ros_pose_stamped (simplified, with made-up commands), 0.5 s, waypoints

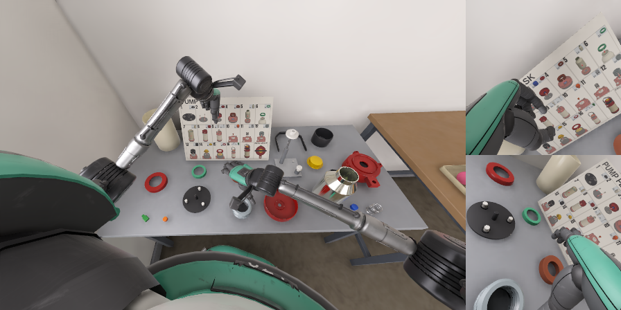R 361 107 799, 3 2 -100, 52 85 3, 96, tips 15 -36 106, 21 130 107, 4 130 108, -13 131 104, -31 125 83. L 519 239 984, 0 -1 -100, -96 -27 1, 12, tips 15 -28 125, 15 -66 125, 6 -44 74, -10 -40 66, -22 -39 59. Base. Head 19 48. Camera 106 26 1343, 58 22 -79, 32 -95 -2
right_pose: {position: {x: 0.3612, y: 0.1066, z: 0.7990}, orientation: {x: 0.272, y: 0.962, z: 0.013, w: 0.011}}
right_gripper: {position: 0.0960}
right_thumb: {thumb_x: 0.0152, thumb_y: -0.0360, thumb_z: 0.1060}
right_index: {index_x: 0.0209, index_y: 0.1296, index_z: 0.1068}
right_middle: {middle_x: 0.0040, middle_y: 0.1304, middle_z: 0.1082}
right_ring: {ring_x: -0.0126, ring_y: 0.1306, ring_z: 0.1044}
right_little: {little_x: -0.0309, little_y: 0.1253, little_z: 0.0830}
left_pose: {position: {x: 0.5186, y: 0.2395, z: 0.9835}, orientation: {x: 0.798, y: -0.603, z: 0.002, w: 0.006}}
left_gripper: {position: 0.0124}
left_thumb: {thumb_x: 0.0150, thumb_y: -0.0275, thumb_z: 0.1245}
left_index: {index_x: 0.0151, index_y: -0.0663, index_z: 0.1250}
left_middle: {middle_x: 0.0064, middle_y: -0.0436, middle_z: 0.0740}
left_ring: {ring_x: -0.0101, ring_y: -0.0402, ring_z: 0.0658}
left_little: {little_x: -0.0217, little_y: -0.0390, little_z: 0.0593}
base: {forward: 0.0000, left: 0.0000, turn_left: 0.000}
head: {pan: 0.330, tilt: 0.839}

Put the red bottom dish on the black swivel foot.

right_pose: {position: {x: 0.3832, y: -0.0729, z: 0.7767}, orientation: {x: 0.331, y: 0.943, z: -0.002, w: 0.006}}
right_thumb: {thumb_x: 0.0152, thumb_y: -0.0360, thumb_z: 0.1059}
right_index: {index_x: 0.0210, index_y: 0.1299, index_z: 0.1066}
right_middle: {middle_x: 0.0039, middle_y: 0.1302, middle_z: 0.1076}
right_little: {little_x: -0.0308, little_y: 0.1256, little_z: 0.0832}
left_pose: {position: {x: 0.5186, y: 0.2394, z: 0.9835}, orientation: {x: 0.798, y: -0.603, z: 0.002, w: 0.005}}
left_gripper: {position: 0.0121}
left_thumb: {thumb_x: 0.0155, thumb_y: -0.0280, thumb_z: 0.1240}
left_index: {index_x: 0.0149, index_y: -0.0659, index_z: 0.1250}
left_middle: {middle_x: 0.0063, middle_y: -0.0437, middle_z: 0.0743}
left_little: {little_x: -0.0215, little_y: -0.0389, little_z: 0.0594}
base: {forward: -0.0001, left: 0.0001, turn_left: 0.000}
